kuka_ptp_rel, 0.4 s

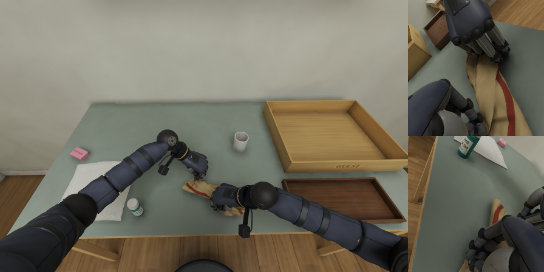R joints 21 42 -61 119 38 -53 -1, 353 -63 15, 0 0 -100, 44 90 0, 0, tips 16 48 120, 24 54 123, 5 56 124, -10 43 56, -22 41 51. L joints 37 19 -51 80 -107 75 115, 474 25 21, 0 0 -100, 22 98 0, 0, tips 10 -54 118, 20 -38 118, 6 -45 63, -10 -43 56, -22 -42 51. Torso joints 804. Base. Head 0 49. Camera 128 0 673, 66 0 -75, 0 -100 0

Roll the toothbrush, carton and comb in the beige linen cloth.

R: PTP_REL {A1 0.85, A2 1.12, A3 0.64, A4 1.87, A5 1.30, A6 -1.26, A7 0.42}
L: PTP_REL {A1 0.23, A2 0.11, A3 0.01, A4 0.88, A5 -0.01, A6 0.40, A7 0.89}
